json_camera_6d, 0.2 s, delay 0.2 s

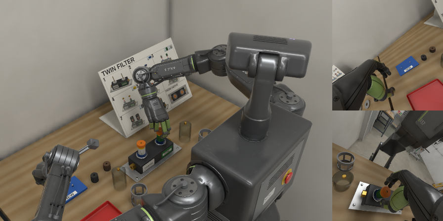R -23 76 1382, -2 79 62, 50 54 -67, 42, tips 14 18 124, 24 75 125, 6 75 125, -10 41 63, -22 39 56. L -317 222 1066, -1 78 62, 72 44 -54, 35, tips 15 -22 124, 24 -72 125, 7 -72 126, -10 -40 66, -21 -39 60. Base. Camera 1862, 1 -78 -62
{"right": {"position": [-0.023, 0.076, 1.382], "rotation": [0.863, -0.301, 0.405, 0.504, 0.539, -0.675], "gripper": 0.042, "thumb": [0.014, 0.018, 0.124], "index": [0.024, 0.075, 0.125], "middle": [0.006, 0.075, 0.125], "ring": [-0.010, 0.041, 0.063], "little": [-0.022, 0.039, 0.056]}, "left": {"position": [-0.317, 0.222, 1.066], "rotation": [0.691, -0.445, 0.570, 0.723, 0.436, -0.536], "gripper": 0.035, "thumb": [0.015, -0.022, 0.124], "index": [0.024, -0.072, 0.125], "middle": [0.007, -0.072, 0.126], "ring": [-0.010, -0.040, 0.066], "little": [-0.021, -0.039, 0.060]}, "base": [0.000, 0.000, 0.000]}

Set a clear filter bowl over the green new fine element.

{"right": {"position": [-0.021, 0.076, 1.382], "rotation": [0.212, -0.606, 0.766, 0.977, 0.138, -0.161], "gripper": 0.041, "thumb": [0.014, 0.018, 0.124], "index": [0.024, 0.074, 0.125], "middle": [0.006, 0.075, 0.125], "ring": [-0.010, 0.041, 0.066], "little": [-0.021, 0.039, 0.058]}, "left": {"position": [-0.317, 0.221, 1.066], "rotation": [0.691, -0.445, 0.570, 0.723, 0.437, -0.535], "gripper": 0.036, "thumb": [0.015, -0.021, 0.124], "index": [0.024, -0.072, 0.125], "middle": [0.007, -0.072, 0.126], "ring": [-0.010, -0.040, 0.066], "little": [-0.021, -0.039, 0.059]}, "base": [0.000, 0.000, 0.000]}
